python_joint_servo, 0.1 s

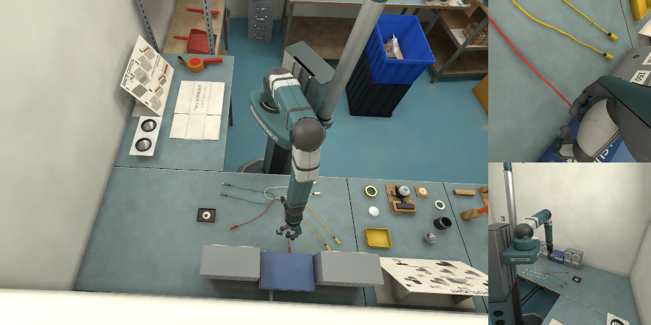R joints -67 65 104 -10 -84, 279 446 83, 64 -2 -77, -62 58 -53, 12, tips 18 28 106, 17 67 108, 6 43 74. Torso joints 859. Base. Camera 563 559 1267, -25 -40 -88, -85 52 1
arm.servo_j([-1.178, 1.140, 1.810, -0.182, -1.463])
arm.gripper.move(0.012)
arm.move_thumb(0.018, 0.028, 0.106)
arm.move_index(0.017, 0.067, 0.108)
arm.move_middle(0.006, 0.043, 0.074)
torso.move(0.859)
base.move(0.000, 0.000, 0.000)

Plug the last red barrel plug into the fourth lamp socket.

arm.servo_j([-1.067, 1.160, 1.916, -0.439, -1.337])
arm.move_index(0.017, 0.066, 0.108)
